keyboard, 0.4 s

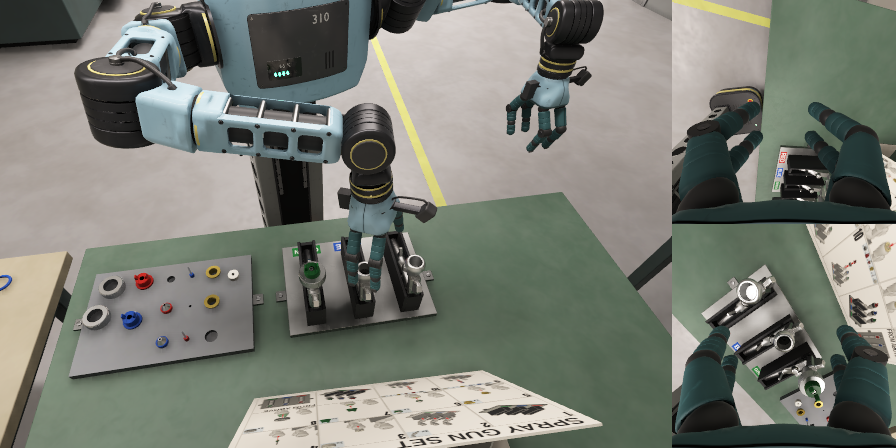R 72 520 380, 14 99 -6, -39 0 -92, 112, tips 19 -65 132, 19 63 132, -19 64 132, -19 -64 132. L 407 500 665, 2 100 -9, 31 -9 -95, 49, tips 19 33 131, 19 -33 131, -19 -33 131, -19 33 131. Base. Camera 715, 1 77 64, 100 -1 0

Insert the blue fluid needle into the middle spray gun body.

R> a6 w2 x19 thumb 0 13 0 index 0 -13 0 middle 0 -13 0 ring 0 13 0
